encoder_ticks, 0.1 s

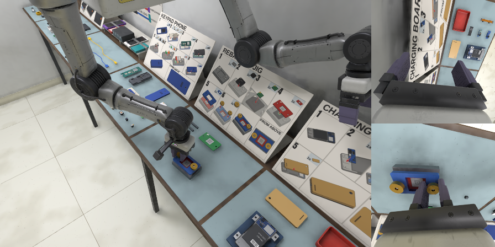R joints -11 -1 -28 95 -6 -85 98, 275 -62 48, 0 0 -100, -94 -35 0, 24. L joints 31 6 -1 90 6 -99 0, 617 273 329, 38 0 -93, 0 -100 0, 94. Torso joints 598. Base. Camera 683 -358 747, -54 43 -73, 62 79 0
1918,2039,1730,3123,1977,1082,3158,24,2396,2116,2042,3076,2116,924,2053,94,598,0,0,2048

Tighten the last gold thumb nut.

1916,2031,1736,3114,1971,1090,3174,0,2396,2117,2043,3077,2116,924,2052,94,597,0,0,2048
